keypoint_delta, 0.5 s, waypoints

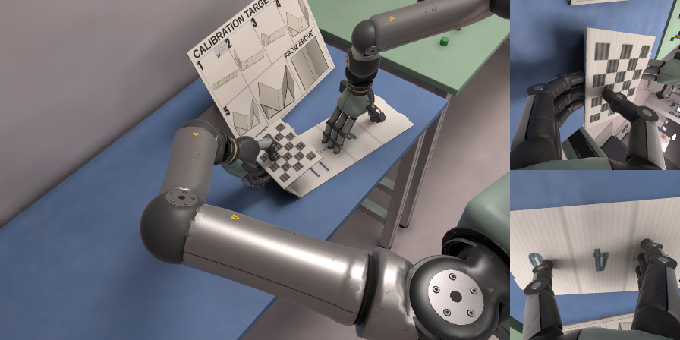R 198 1002 929, -1 100 0, -81 -1 -59, 126, tips 0 -76 145, 23 74 147, 0 74 147, -23 74 147. L -24 935 771, 53 76 38, 62 -65 44, 25, tips 0 19 140, 23 -24 144, 0 -24 144, -23 -23 144. Base. Camera 1020, -4 78 63, 100 6 0

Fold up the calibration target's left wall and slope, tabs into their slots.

R499511499494499496508501506t500510504i500497501m500497500r500497501 L500501501527471520471530480t500531505i500485502m500485502r500485502 B500500500
